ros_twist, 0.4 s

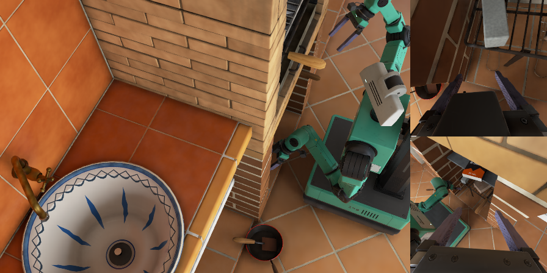R 295 -276 637, 46 46 -76, 59 -80 -13, 80. L 409 148 245, 45 22 -87, 31 -95 -8, 78. Camera 168 1006 2136, 26 -40 -88, -91 -41 -8

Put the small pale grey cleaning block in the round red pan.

right_twist: {linear: {x: 0.000, y: 0.000, z: 0.000}, angular: {x: 0.00, y: 0.00, z: 0.00}}
right_gripper: {position: 0.080}
left_twist: {linear: {x: 0.133, y: -0.048, z: 0.063}, angular: {x: -0.05, y: -0.24, z: -0.07}}
left_gripper: {position: 0.078}
